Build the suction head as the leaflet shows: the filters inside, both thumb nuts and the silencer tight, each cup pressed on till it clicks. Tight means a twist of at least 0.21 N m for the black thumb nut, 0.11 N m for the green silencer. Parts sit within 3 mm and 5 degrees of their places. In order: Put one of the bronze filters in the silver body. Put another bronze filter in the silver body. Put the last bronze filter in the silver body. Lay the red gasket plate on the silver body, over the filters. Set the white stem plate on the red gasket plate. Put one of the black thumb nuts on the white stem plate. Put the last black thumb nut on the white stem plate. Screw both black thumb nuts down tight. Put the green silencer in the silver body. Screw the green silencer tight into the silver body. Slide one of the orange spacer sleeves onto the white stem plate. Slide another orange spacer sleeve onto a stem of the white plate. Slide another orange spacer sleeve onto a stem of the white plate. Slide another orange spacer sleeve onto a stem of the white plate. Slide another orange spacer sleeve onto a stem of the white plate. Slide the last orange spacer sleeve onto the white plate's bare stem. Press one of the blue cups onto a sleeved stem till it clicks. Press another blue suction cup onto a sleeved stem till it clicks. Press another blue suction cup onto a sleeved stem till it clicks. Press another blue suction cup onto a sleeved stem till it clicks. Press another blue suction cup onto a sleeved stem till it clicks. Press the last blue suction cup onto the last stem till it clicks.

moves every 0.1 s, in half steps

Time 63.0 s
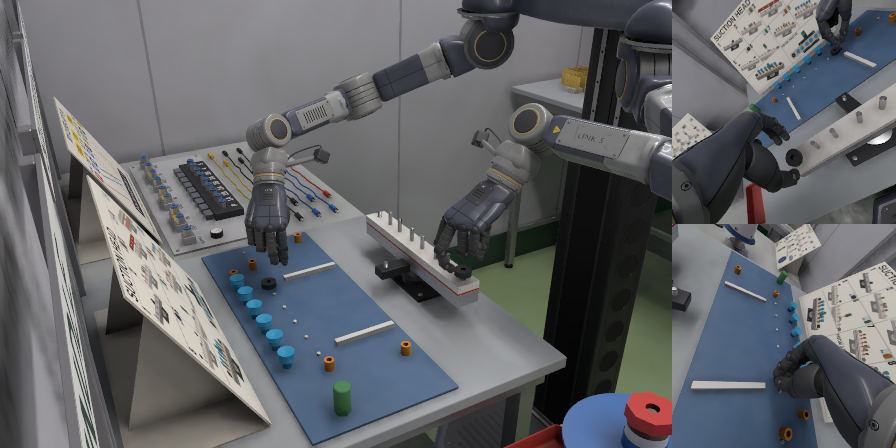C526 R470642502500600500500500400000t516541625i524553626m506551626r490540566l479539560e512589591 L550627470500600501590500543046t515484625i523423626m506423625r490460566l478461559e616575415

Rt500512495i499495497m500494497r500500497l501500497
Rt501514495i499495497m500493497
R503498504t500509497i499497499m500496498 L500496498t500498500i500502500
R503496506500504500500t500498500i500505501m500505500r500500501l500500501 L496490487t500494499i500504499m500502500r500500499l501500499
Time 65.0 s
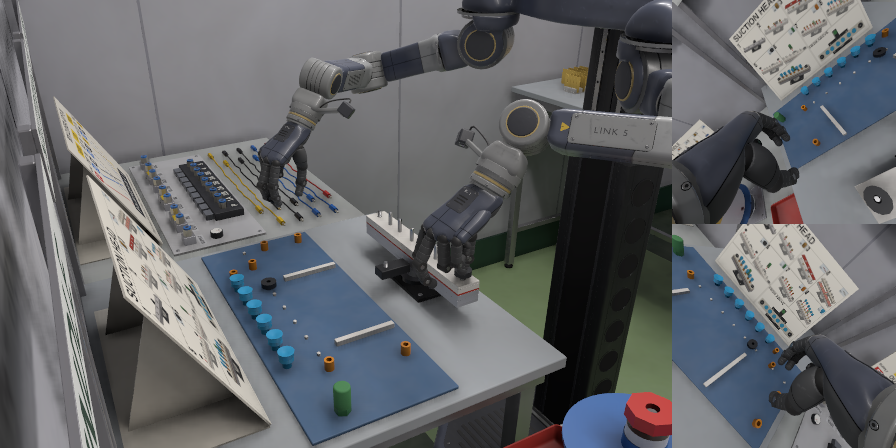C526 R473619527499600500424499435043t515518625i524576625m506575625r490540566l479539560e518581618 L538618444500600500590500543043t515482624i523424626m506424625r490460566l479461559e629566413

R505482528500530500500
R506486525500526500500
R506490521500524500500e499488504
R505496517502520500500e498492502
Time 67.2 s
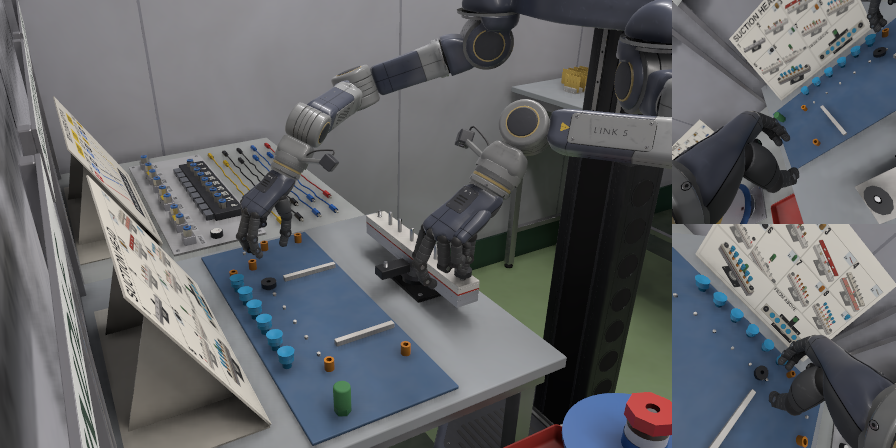C526 R465637502500600501421501439043t515518625i524576625m506576625r490540566l479539560e511586593 L538618444500600500590500543043t515482624i523424626m506424625r490460566l479461559e629566413

R493534473498492502500
R498522488498494500500
R500512498
hold
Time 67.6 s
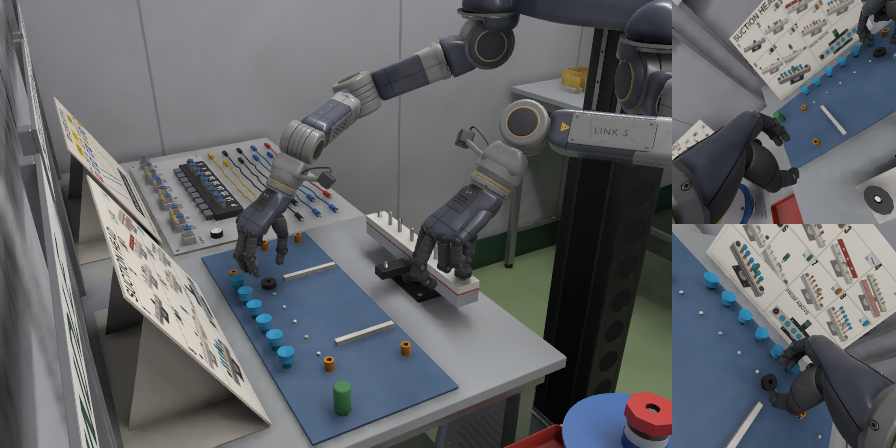C526 R464643498500600500424500435043t515518625i524576625m506576625r490540566l479539560e511588589 L538618444500600500590500543043t515482624i523424626m506424625r490460566l479461559e629566413

hold
hold
R502510502e499498496
R503524504
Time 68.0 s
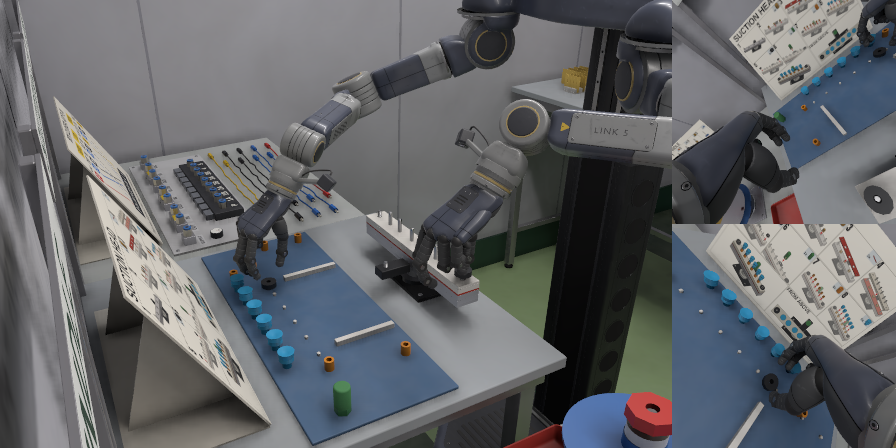C526 R464645498500600500424500435043t515518625i524576625m506576625r490540566l479539560e511588589 L538618444500600500590500543043t515482624i523424626m506424625r490460566l479461559e629566413

R503532504
R503534504
R502526502
R502516502
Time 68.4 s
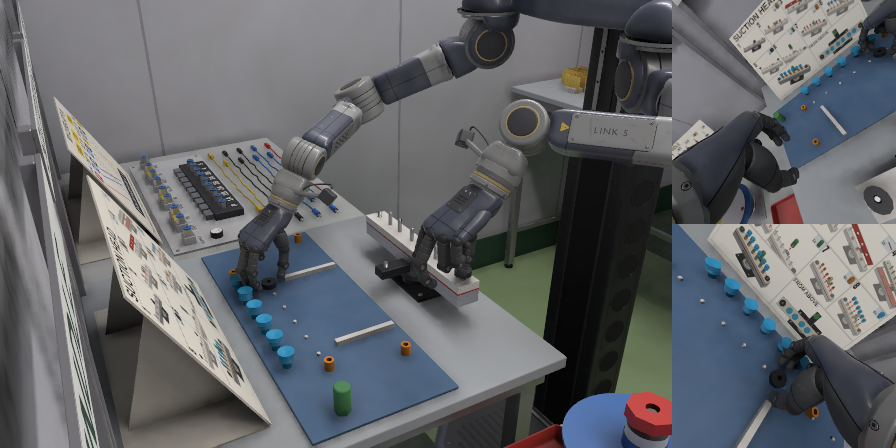C526 R464651498500600500424500435042t515519625i524576625m506576625r490540566l479539560e513591589 L538618444500600500590500543043t515482624i523424626m506424625r490460566l479461559e629566413

R502508502
Rt500498500
hold
Rt500497500
Rt500496500
Rt501495500
Rt501502500i500496500m500496500 Lt500501500i500498499m500499500
Rt500503500i500495500
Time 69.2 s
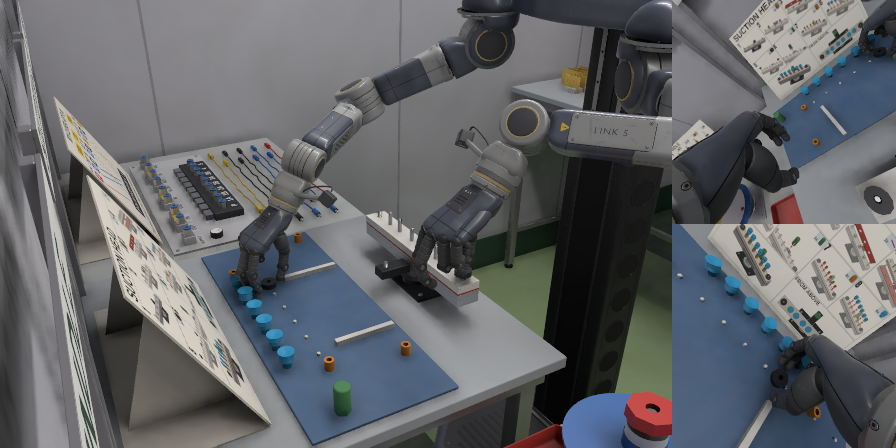C526 R464652498500600500424500435040t515520624i524575625m506575625r490540566l479539560e513591588 L538618444500600500590500543043t515483624i523424626m506424625r490460566l479461559e629566413

Ri500495500m500496500 Li500499500
Rt500503500i500495500m500496500
Rt500503500i500495500m500496500
Rt500503500i500495500m500496500
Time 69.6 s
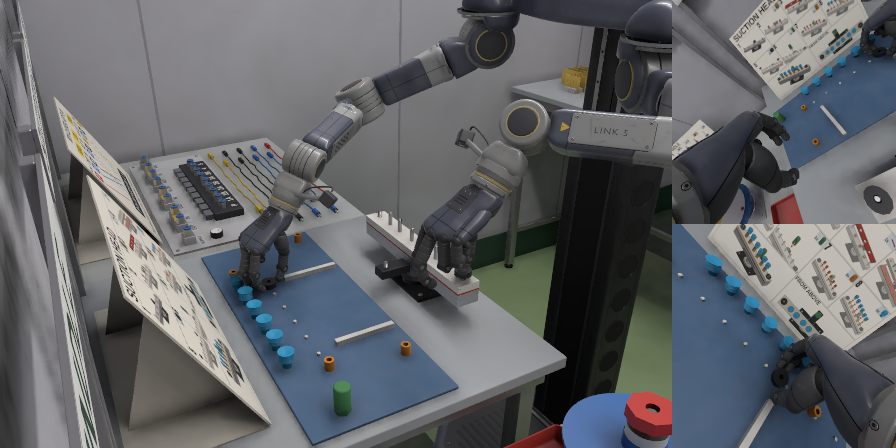C526 R464652498500600500424500435030t515524624i524568625m506569625r490540566l479539560e513592589 L538618444500600500590500543045t515483624i523423626m506423625r490460566l479461559e629566413

Rt500503500i500495500m500496500
Rt500503500i500494500m500496500
Rt500499500i500499500m500496500
Rm500495500
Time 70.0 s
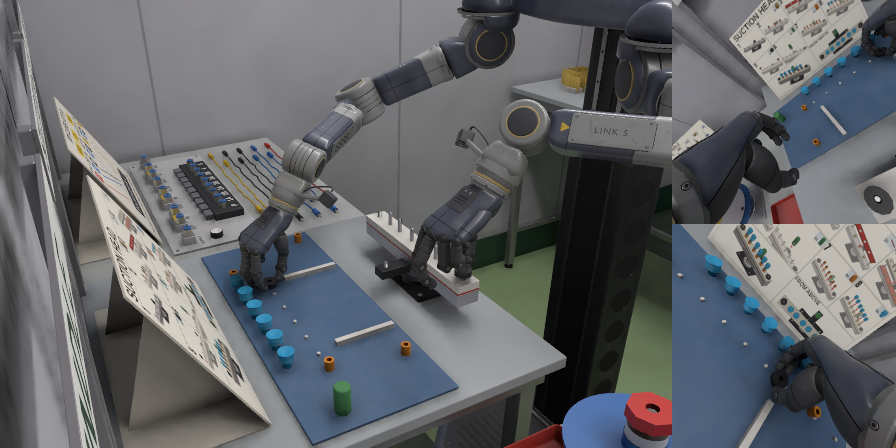C526 R464652498500600500424500435025t515525624i524564626m506565625r490540566l479539560e513592589 L538618444500600500590500543045t515483624i523423626m506423625r490460566l479461559e629566413

Rt500503500i499497499m500499500
Rt501510498i499494499m500499499r500501498l500500498
R502496502t501511498i499494499r500500497l501500497 L501500504
R505480503500502500500t501511498m500497499 L507500515
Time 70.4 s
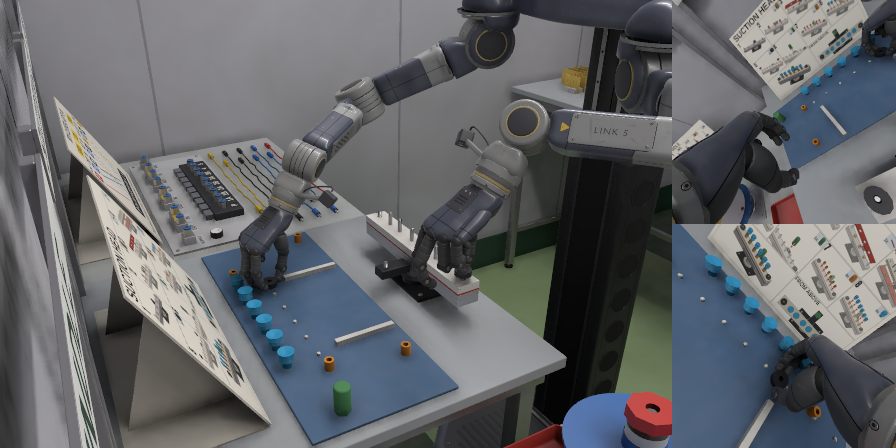C526 R464652498500600500424500435023t515526624i524563626m506564625r490540564l479539558e513592589 L538618445500600500590500543045t515483624i523423626m506423625r490460566l479461559e629566413

R512462508t501510498i499493498m500496498r500500497l501501497 L513502530
R537450524500504500500t501511498i499492498m500495498r500500497e495484533 L523504551
R560444543500508500500r500500497l500500498e501486553 L532508568
R576448554500510500500t501512497r500500497l500500498e510496559 L535514577
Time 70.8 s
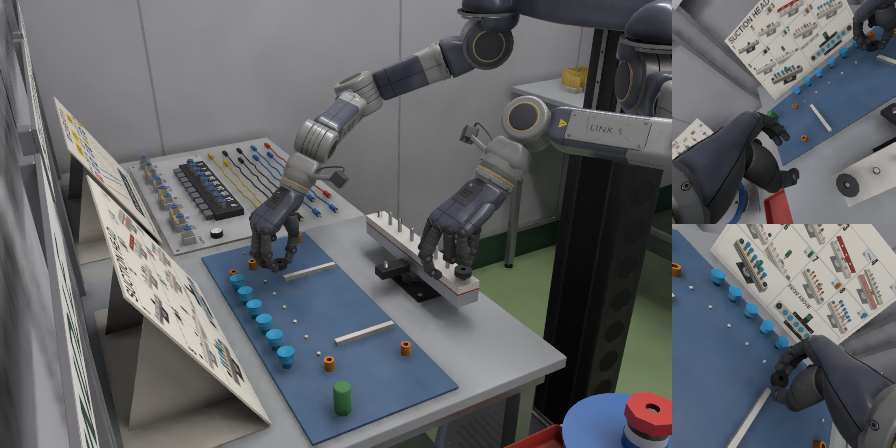C526 R471642503500600500422499438022t515526624i524563626m506564625r491540561l479540555e513589596 L542619454500600500590500543045t515483624i523423626m506423625r490460566l479461559e626568413

R585454557502510500500t501514496i499492497m500494498l500500498e516502556 L533518578
R587460558502512500500t502515496i498491497r500501497l500501498e519504552 L527524564
R587466558502512500500l500501498e520504549 L520526547
R589470558502512498500e522506545 L513524528
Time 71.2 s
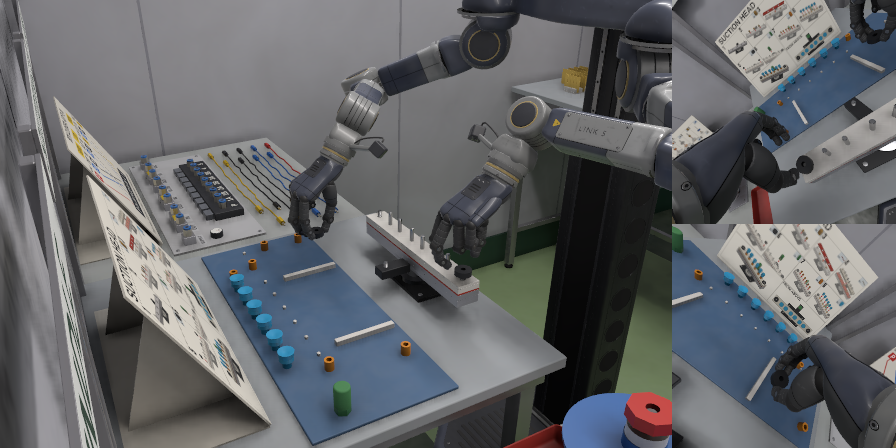C526 R490633515499600500417499445022t515527624i524562626m507564625r491541558l479540552e517590609 L548624468500600500590500543045t515483624i523423626m506423625r490460566l479461559e617572414

R591472560502512498500r499501499l500501499e521506541 L509520515
R593476559502512500500e520506537
R589480558502512500500e522510533 L502502502
R580488553502510498500r500501499e523510527
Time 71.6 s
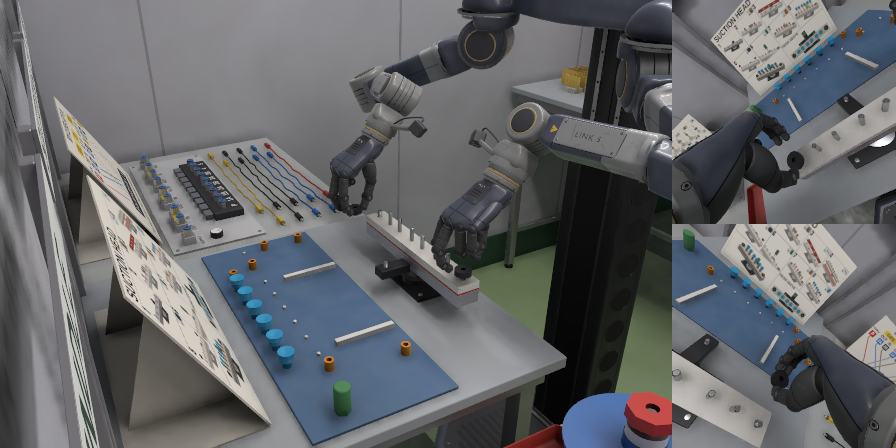C526 R509627528499600500412499453022t515527624i524562626m507564625r490541557l478541551e523592617 L549627470500600500590500543045t515483624i523423626m506423625r490460566l479461559e616574415

R566496544502508498500e518510523
R545504529502506498500e512508512
R527512518
R513508508500502500500
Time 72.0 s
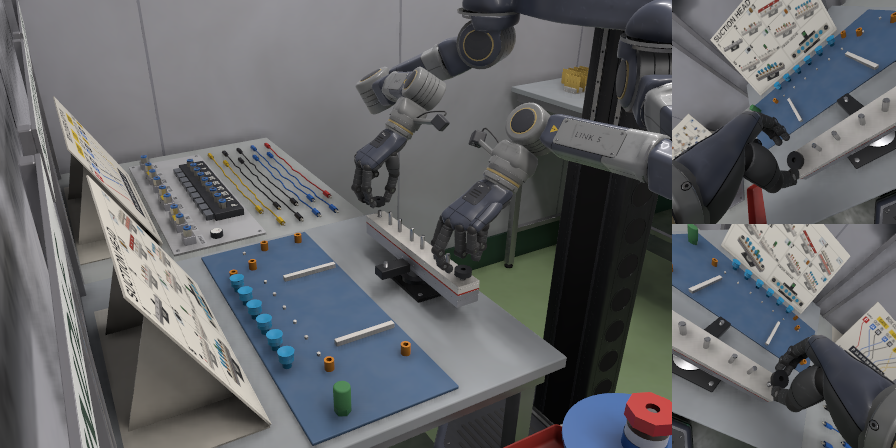C526 R519628534500600500410500457022t515527624i524562626m507564625r490542556l478541551e526594621 L549627470500600500590500543045t515483624i523423626m506423625r490460566l479461559e616574415

hold
hold
hold
hold
R502504500
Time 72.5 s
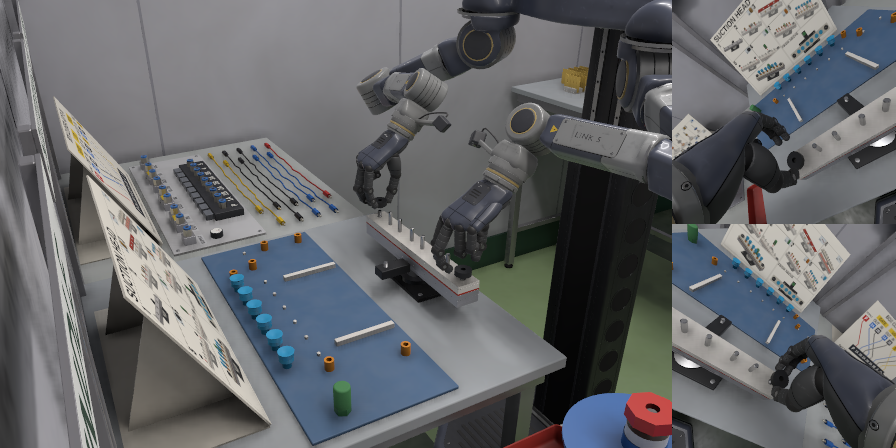C526 R520628535500600500410500457022t515527624i524562626m507564625r490542556l478541551e527594621 L549627470500600500590500543045t515483624i523423626m506423625r490460566l479461559e616574415

R502508498
R502508498
R502508500
R502508502
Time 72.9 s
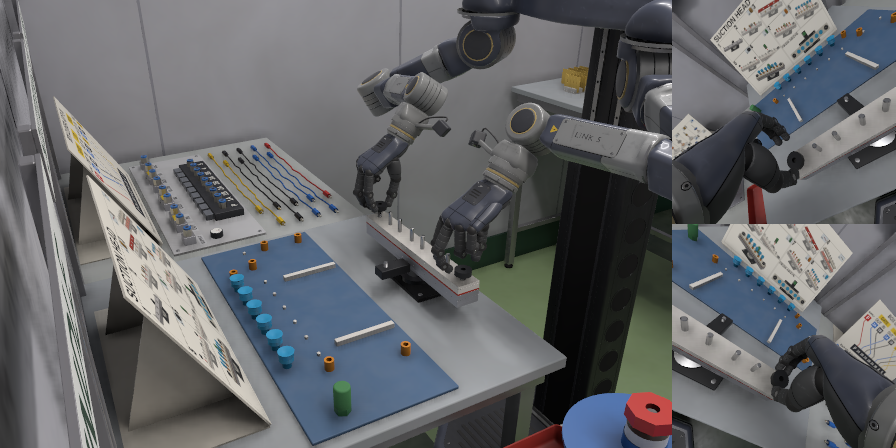C526 R520630534500600500410500457022t515527624i524562626m507564625r490542556l478541551e527595621 L549627470500600500590500543045t515483624i523423626m506423625r490460566l479461559e616574415

R500506502
hold
hold
hold
R502502500
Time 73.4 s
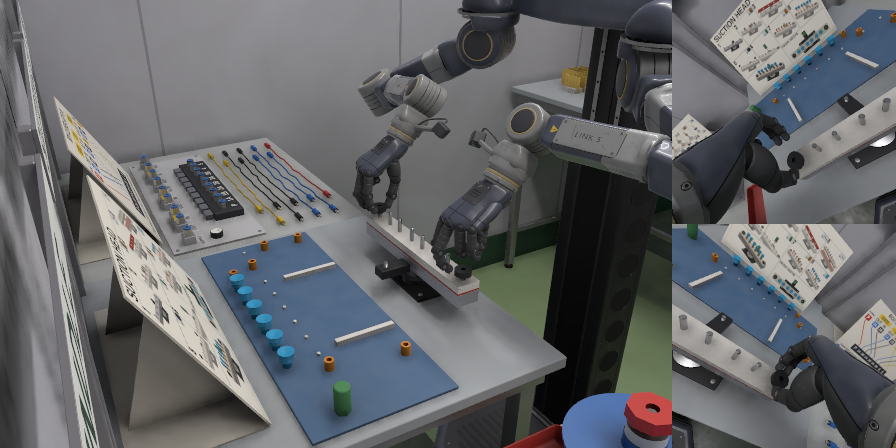C526 R520631534500600500410500457022t515527624i524562626m507564625r490542556l478541551e528595622 L549627470500600500590500543045t515483624i523423626m506423625r490460566l479461559e616574415

R502506500
R502506502
R502504502
hold
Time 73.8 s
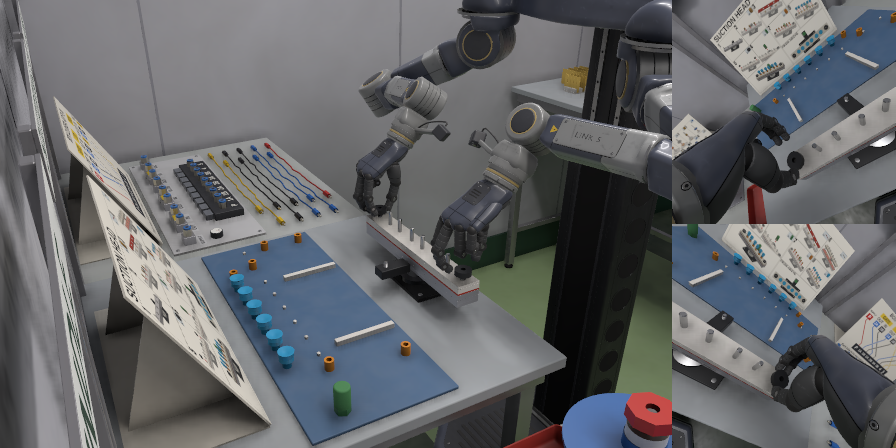C526 R520632534500600500410500457022t515527624i524562626m507564625r490542556l478541551e528595622 L549627470500600500590500543045t515483624i523423626m506423625r490460566l479461559e616574415

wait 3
R502500500
hold
hold
Rt502508498i500496499m500497499
Rt500499500i500499500m500499500
Rt500499500i500502500m500502500
Rt500498500i499503500m500503500
R502500500t500497500i500504500m500504500
Rt500493500i500510500m500508500r500499502l500499502
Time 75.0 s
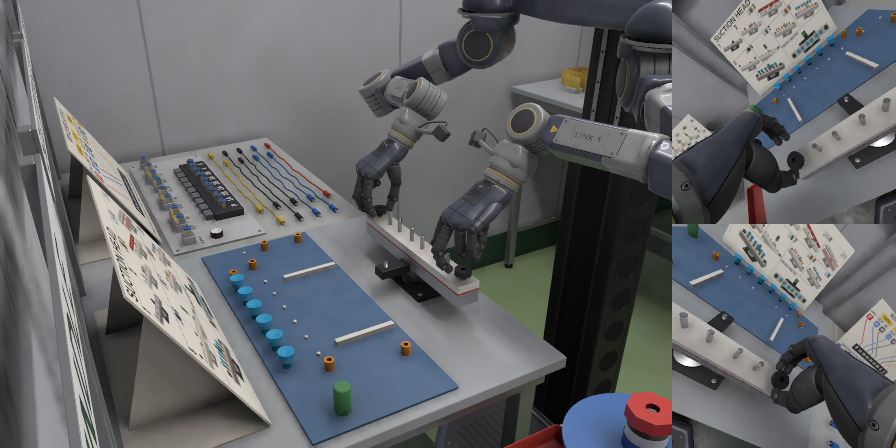C526 R520632534500600500410500457029t514523624i524566626m507568625r490542556l478541551e528595622 L549627470500600500590500543045t515483624i523423626m506423625r490460566l479461559e616574415

Rt501492500i500512500m500510500r500497503l500499504
Rr500499506l500499503
Rt500498500l501499505
Rm500502500r500499503
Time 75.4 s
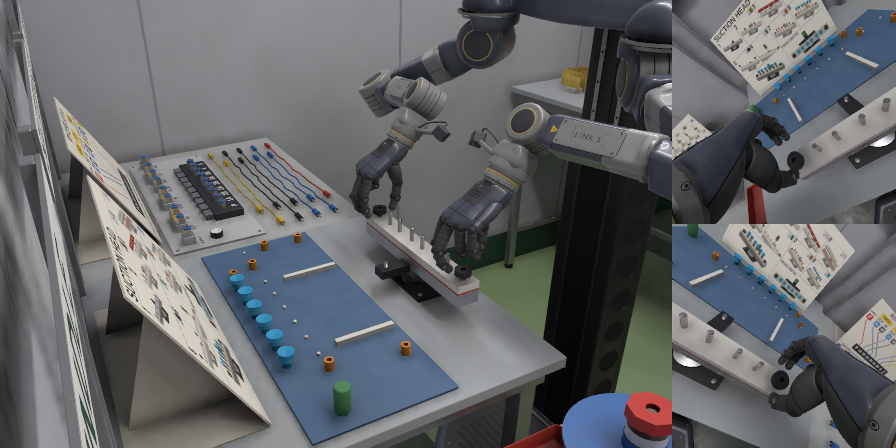C526 R520632534500600500410500457046t515516624i524577626m507577625r490540562l479540557e528596622 L549627470500600500590500543045t515483624i523423626m506423625r490460566l479461559e616574415

Rr500500502l501499504
Rr500500502l500500502
R496500499r500500502 L502506502
R485500492r500500502l500500501 L502518502
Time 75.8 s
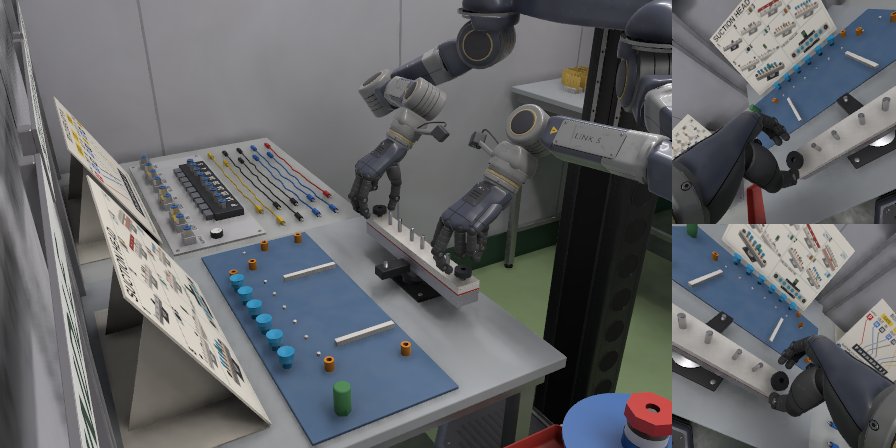C526 R519633534500600500410500457046t515516624i524577626m507578625r490540565l479539559e528596622 L549628470500600500590500543045t515483624i523423626m506423625r490460566l479461559e616574415

R483500485 L502524500
R494500477 L500522500
R495500472t501503500 L498516498
R489500471t502506500 L489508496
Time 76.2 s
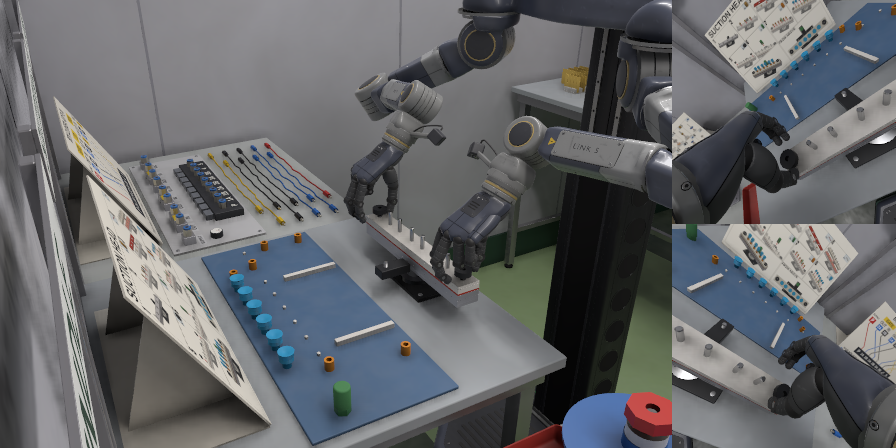C526 R516633529500600500410500457052t514511625i524577626m507578625r490540566l479539560e525596617 L548632470500600500590500543045t515483624i523423626m506423625r490460566l479461559e616577415

R480500479e485494482 L487502486e502490498
R472498491t501509499 L494498477
R470498505 L495498470
R475500518 L489498471t499493500
